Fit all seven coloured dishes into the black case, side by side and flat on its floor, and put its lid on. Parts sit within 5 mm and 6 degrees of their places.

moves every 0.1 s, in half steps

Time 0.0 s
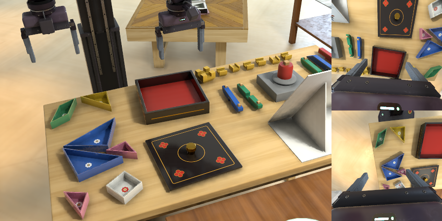C536 R416620482500600500595500530110e344540493 L503632499500600500405500469110e549551554

R498498502500500500460 L498498502
R500502502500496500460 L503500508
R504506499500490500460e510494496 L509504515e506494509
R507514495500476500500e515488495 L518510531e512490524
R510524488500458500460e517500491 L529516550e524504545
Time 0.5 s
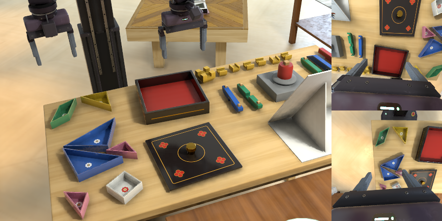C536 R417623481500600500590500543081e346538493 L506634503500600500405500470110e550550557

R511534484500446500460 L543524572
R515540479498438500460 L550532591
R516540477498434500460 L554536602
R517540479500434500466 L555538608
R515540479500434498500e531506489 L555538606
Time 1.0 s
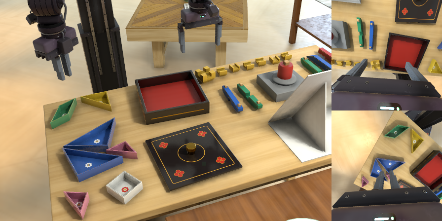C536 R421634475500600501550500587011e352542489 L520644529500600500405500469110e559555584

R512540478500434498500 L552536603
R511536480500434500500 L552534601
R510536488500436500500 L552532601
R508528501498434498500 L554532600
R507522515498430498500e520494497 L554534598
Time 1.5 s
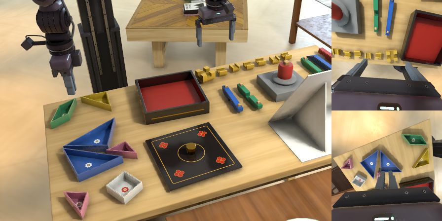C536 R425644472500600500488500599011e359544487 L535654557500600500405500470110e555557620

R503514530500428500500 L552536590
R503508542500430500500 L547536583e458494574
R502504548500432498500 L540534568e466498552
R499502551500434500500 L531530551
R499500551500436500500 L521522539
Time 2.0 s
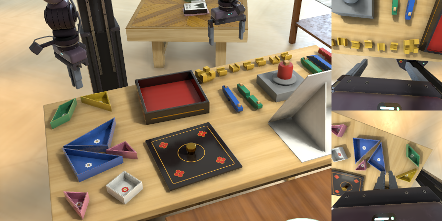C536 R426646484499600500430500571011e361541487 L547663576499600500405500470110e545555638

R501498553500436500500 L512514522
R501498555500436500500 L504510513
R503498554500436500500e518486499
R501498555502438500500e522484500 L500500502
R499498553502438500500
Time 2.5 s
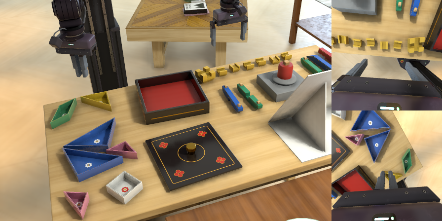C536 R427645499499600500402499518011e364537487 L548665578500600500405500469110e544554640

R499500553500436500500
R499502553500436498500
R501508555500436500500
R501514555500438500500e538498495
R501522553502438500500e542502497
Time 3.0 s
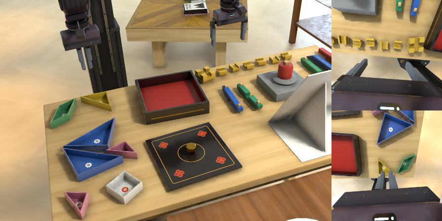C536 R427648513500600500409500458011e372536487 L548665578500600500405500469110e544554640

R500528549500438500500
R498530549500440500500
R498530545500444500500
R501530538502454498500
R501530530502464498500
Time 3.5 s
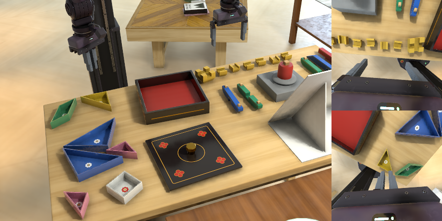C536 R428656525500600500442500418011e383541486 L548665578500600500405500469110e544555640

R498530523500474500500
R498530514500484500500
R497530509500492500500
R497530505
R498530502
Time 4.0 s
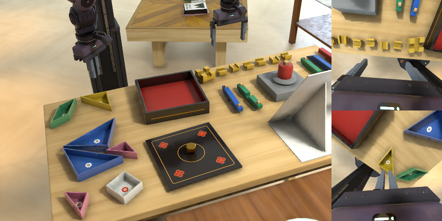C536 R428665527499600500452500412011e389547485 L548665578500600500405500469110e544555640

R499530504e497540496
R498528502e483550495
R496528499e477550498
R495530497e475550498
R498532498e484544501
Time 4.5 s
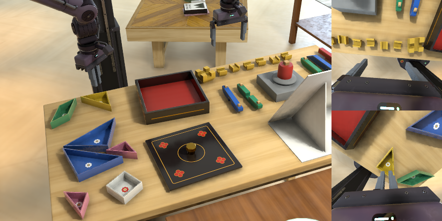C536 R428673527499600500452500412011e385560484 L548665578500600500405500469110e544555640

R498530500e490538504
R498530500e487540504
R498526500e487536504
R496524501
R498516500
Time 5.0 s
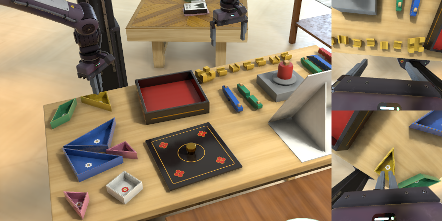C536 R428681527499600500452500412011e382569485 L548665578500600500405500469110e544555640

hold
hold
hold
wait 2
R496498503 L494496503
hold
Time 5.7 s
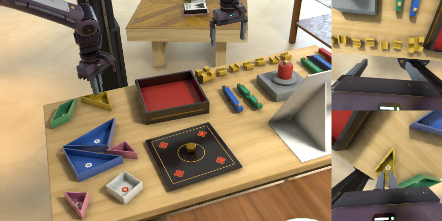C536 R428681527500600500452500412011e382570485 L548665578500600500405500470110e543555640

hold
hold
R498506502500498500500
R501512504
R501510506
R499504504
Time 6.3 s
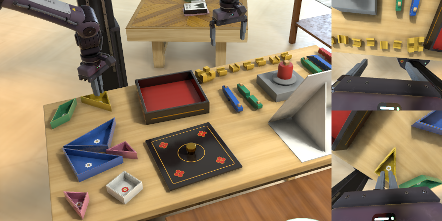C536 R428683528499600500452500412011e383571486 L548665578500600500405500469110e543554640

hold
hold
R498500502500500498500
R500504500
R500508498e496510503
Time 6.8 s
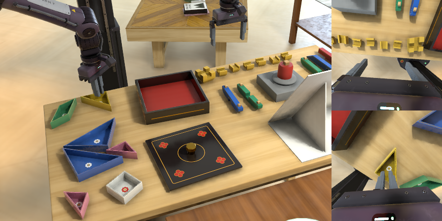C536 R428684528500600500452500412011e383572486 L548665578500600500405500469110e543554640

R500510498e493518505
R500510500e490518504
R498510500e495516505
R498510502e496512503
R498512500e498510502
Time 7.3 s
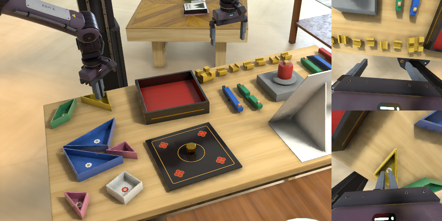C536 R428687528500600500452500412011e381576487 L548665578500600500405500469110e543554640

R498512500e498510502
R496510501
R496510501500500500526
hold
R498504500
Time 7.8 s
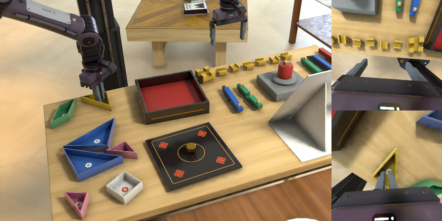C536 R428690527500600500452500412011e381578487 L548665578500600500405500469110e543554640

hold
hold
hold
hold
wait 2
R498488502
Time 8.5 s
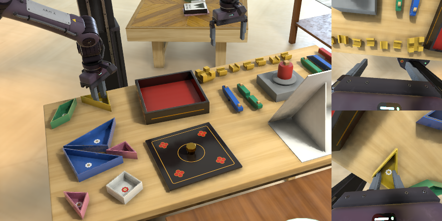C536 R428690527500600500452500412032e381578487 L548665578500600500405500469110e543554640

R498476502
R498452500498504500500
R500432500498510500500
R510426498500520500500
R519432495500534500500
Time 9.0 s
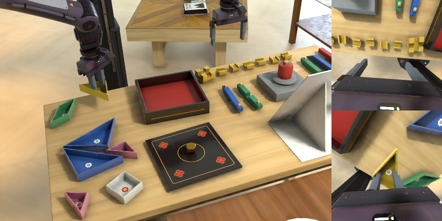C536 R429676527500600500445500416032e379571486 L548665578500600500405500469110e543554640

R527450489500548500500
R532470484500558500500
R534484484500562500500e516504501
R534492484500564500500e521506503
R534498484500566500500e519510503
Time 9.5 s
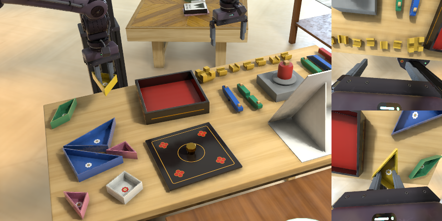C536 R439668523500600500410500457032e382570486 L548665578500600500405500469110e543554640

R534500484500564500500
R534498484500564500500
R534496484500564498500e529492501
R534498484500564498500e531488501
R534498484500566500500
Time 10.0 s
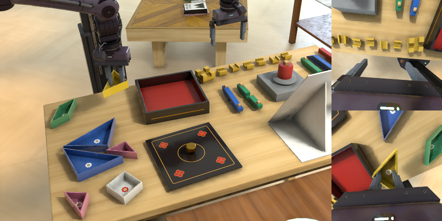C536 R448668519500600500401500511032e388571486 L548665578500600500405500469110e543554640

R532496484500566500500e525498504
R529496483500564500500e529490503
R532496484500564500500e527500505
R532498486500564500500e530500507
R534498486500564500500e532494507
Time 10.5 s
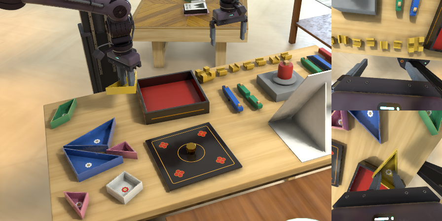C536 R458668514500600501431499572032e395571488 L548665578500600500405500469110e543554640

R534500484498564500500e530504509
R534500486500564500500e524512510
R532498484500566498500e528502509
R532496484500566498500e532494509
R532496484500564500500e530502511
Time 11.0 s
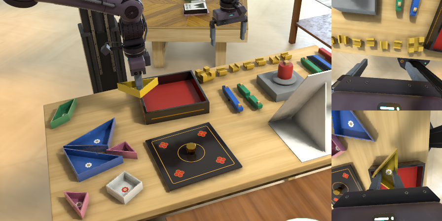C536 R468668509500600500486500599032e402571490 L548665578500600500405500469110e543554640

R532496484500562500500
R530498485500560498500
R524504488500554500500
R520512488500546500500
R517524493498536498500
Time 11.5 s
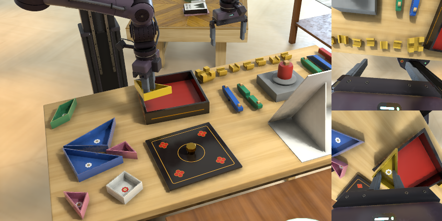C536 R476669505500600501535499594032e408576493 L548665578500600500405500469110e543554640

R513532494498526498500
R508528497500514500500
R502518498500506500500
R500508502
R498502502
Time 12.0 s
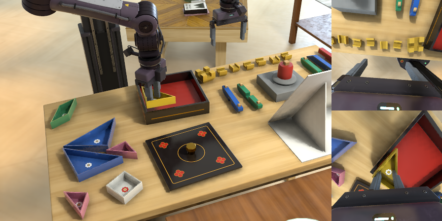C536 R479676504500600500551500586032e410580496 L548665578500600500405500469110e543554640

hold
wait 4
R498500500
R500504498
R500508498
R498508498
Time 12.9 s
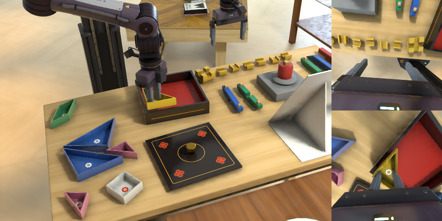C536 R479678503500600500551500586032e411581497 L548665578500600500405500469110e543554640

R498508500
R496506499
R495506497
R496508499
R498508500
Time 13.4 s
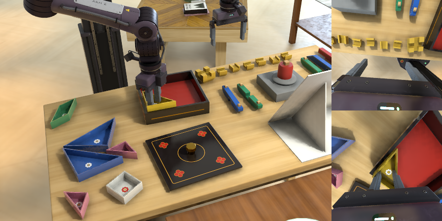C536 R479680502500600500551500586032e411582497 L548665578500600500405500469110e543554640

R498508500
R498508500
R498510500
R498510498
R498510498
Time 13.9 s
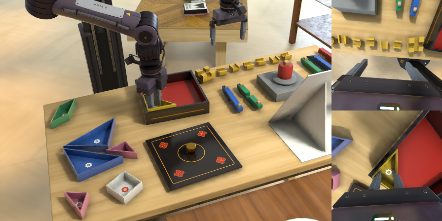C536 R479683502500600500551500586032e412583498 L548665578500600500405500469110e543554640

R498510498
R496510499
R496510499
R498510498
R498510500
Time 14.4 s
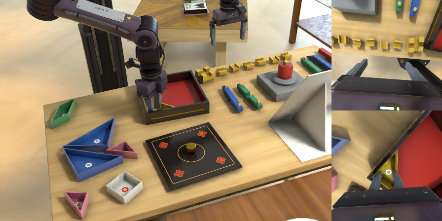C536 R479686502500600500551500586032e412585499 L548665578500600500405500469110e543554640

R498508500
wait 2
R498502500500500500490
R498502500500500500490
R498502500500500500490
hold
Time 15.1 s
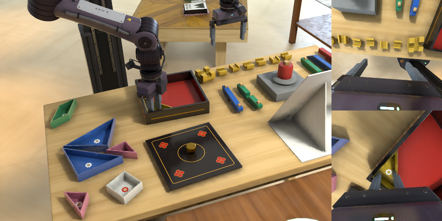C536 R479687502500600500551500586032e412585500 L548665578500600500405500469110e543554640

hold
R498498502500500500495
hold
hold
R496498501500500498505
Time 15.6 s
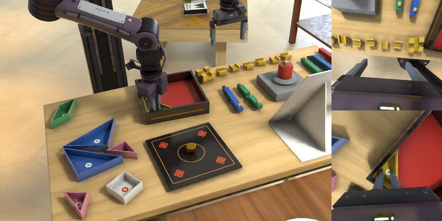C536 R479688502500600500551500586017e412586500 L548665578500600500405500469110e543554640

hold
R498496502e508492501
R498488502
R498472502
R496452503
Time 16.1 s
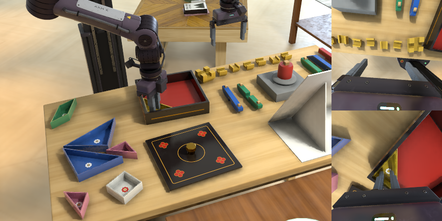C536 R479685502501600500551500586017e412583498 L548665578500600500405500469110e543554640

R496438503
R496436499
R496448499
R498466500
R496482501
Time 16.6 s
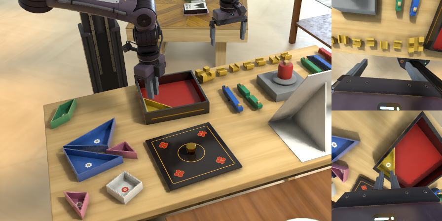C536 R479671502501600500551500586017e409577495 L548665578500600500405500469110e543554640

hold
hold
hold
R498498502 B502502502
B508511508
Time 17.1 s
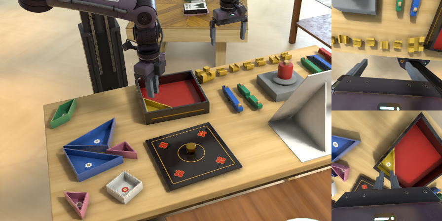C536 R480670502501600500550500586017e410577494 L549665579500600500405500469110e544554640

B516523517
R506502499500500502500 B523534525
B528542530
B530545532
B529543530
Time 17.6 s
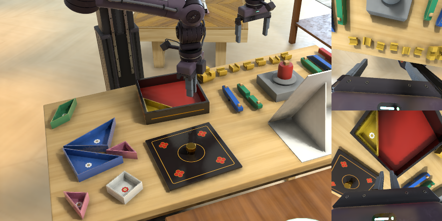C536 R514670501500600500541500591017e441577488 L575666585499600500409499459110e561554645

B524536526
B517525519
B509512510
hold
hold
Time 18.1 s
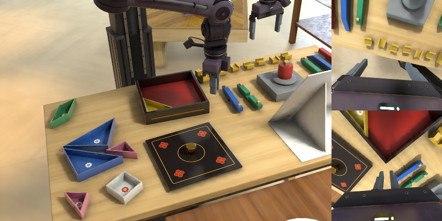C536 R528670502500600500537500593017e460577484 L585665589500600500411500455110e570554649

hold
hold
hold
hold
hold
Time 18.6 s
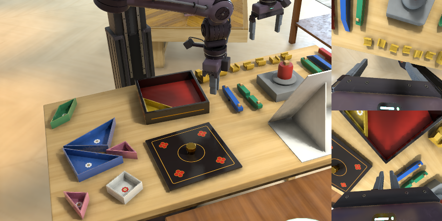C536 R529670503500600500537500593017e461577485 L585665589499600500411500455110e571554649

hold
hold
R496498501500500500506
R493500495
R483500485500502500500
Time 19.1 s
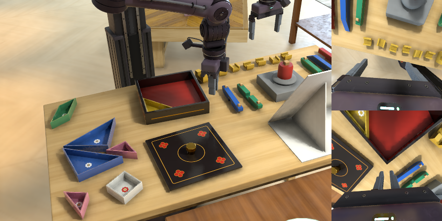C536 R527670502500600500537500593017e460577484 L585665589500600500411500455110e571554649

R465498463500506500500
R449494440500508500500
R431494421500508500500
R420496410500510500500
R419502408500512500500e424486469
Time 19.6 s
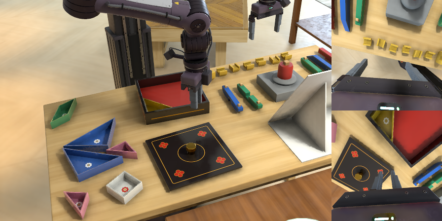C536 R513669484500600500544500590023e444575475 L585665588500600500411500455110e571554649

R424504412500512500500e429486476
R422502412500510500500e430488482
R417500407500510500500e431488486
R414500403500512500500e435484489
R412500404500512500500
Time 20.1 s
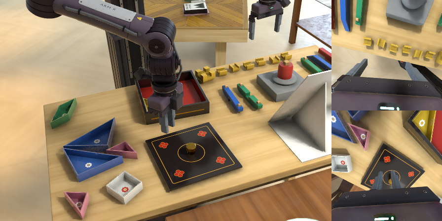C536 R489670456500600500554500584023e424572470 L585665589500600500411500455110e570554649

R417500405500510500500
R419502406500510500500
R422504410500512500500
R425508416500512500500
R433522428498508500500
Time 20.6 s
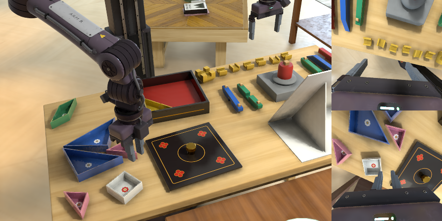C536 R470672433500600501562499579023e414570470 L585665589500600500411500455110e570554649

R443538443498508500500e509512505
R461546460
R477542474500504500500
R488532488
R493516495
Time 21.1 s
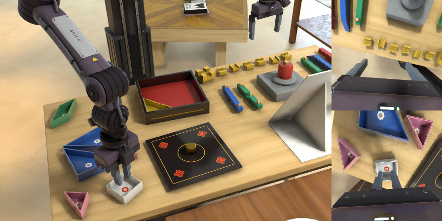C536 R460682422500600501565499576023e419575471 L585665588500600500411500455110e570554649

R496506499
hold
hold
hold
R498502502
R498506502
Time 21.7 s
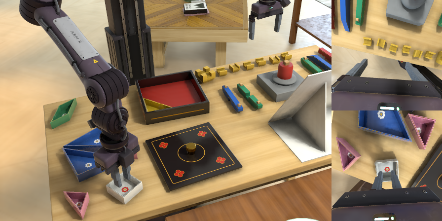C536 R460684421500600501565500576023e419576471 L585665589500600500411500455110e570554649

R498510502498500498500
R498510502
R498510502
R498510502
R498510502
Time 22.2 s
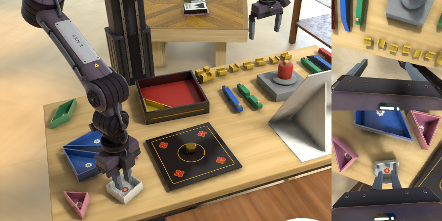C536 R460687422501600500565500576023e420578471 L585665589500600500411500455110e570554649

R496510501
R496510501
R496508501
R498508500500500500525
R498506502
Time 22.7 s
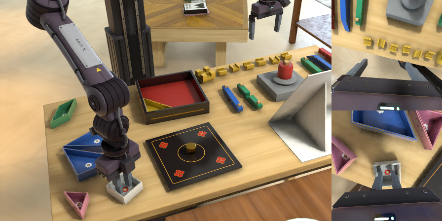C536 R460690421500600500565500576023e422580472 L585665589500600500411500455110e570554649

R499502504
hold
hold
hold
hold
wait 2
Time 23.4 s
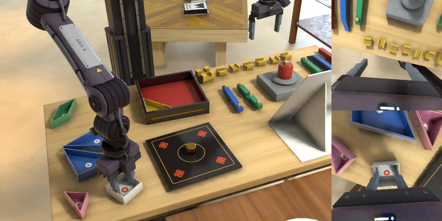C536 R460690422500600500565500576043e422580472 L585665589500600500411500455110e570554649

R498488500
R496474501
R497450505
R500428512500498500500
R503422532e458452489
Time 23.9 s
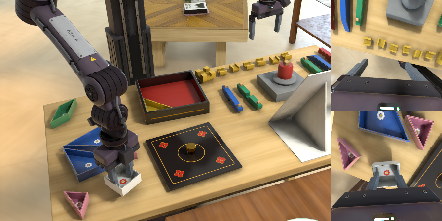C536 R460680422500600500565500576043e415574471 L585665588500600500411500455110e570554649

R510430555500498500500
R513450587500496500500
R519470610502496500500
R521486622502496500500
R522492626500494500500
